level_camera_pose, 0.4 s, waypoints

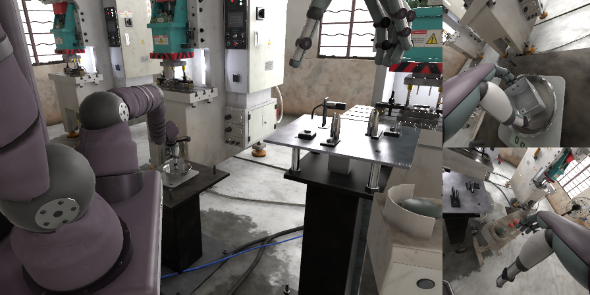R 170 40 459, 0 100 0, 99 0 16, 114, tips 15 -24 137, 21 109 141, 4 109 141, -13 110 136, -28 111 118. L -258 655 1506, 0 100 0, 13 0 -99, 69, tips 15 -1 140, 24 -85 141, 6 -86 141, -9 -37 58, -23 -35 52. Camera 738, -1 35 94, 100 3 0
R543510365500600500599500516114t500500500i500500500m500500500r500500500l500500500 L436664627500600500513500401069t500500500i500500500m500500500r500500500l500500500

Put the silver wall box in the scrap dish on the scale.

L436667627500600500512500401054t500481499i499511499m500510498
